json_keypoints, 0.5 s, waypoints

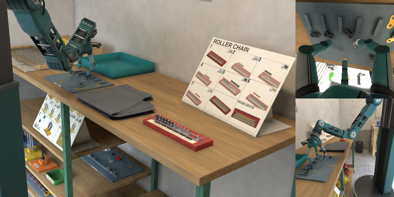R 585 187 60, -3 19 -98, -77 -63 -10, 77, tips 0 -47 153, 41 24 152, -41 24 153. Base. Camera -835 -966 551, 83 45 -33, 49 -87 3
{"arm": {"points": [589.3, 163.2, 177.9, 622.8, 217.4, 65.1, 548.0, 155.6, 55.4], "thumb": [0.0, -46.9, 152.7], "index": [40.8, 23.6, 152.2], "middle": [-40.8, 23.5, 152.6]}, "base": [0.0, 0.0, 0.000]}

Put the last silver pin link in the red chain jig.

{"arm": {"points": [576.7, 158.5, 178.6, 598.2, 176.8, 58.8, 554.3, 144.8, 58.4], "thumb": [0.0, -22.3, 152.7], "index": [21.9, 12.4, 152.3], "middle": [-20.6, 12.2, 152.7]}}
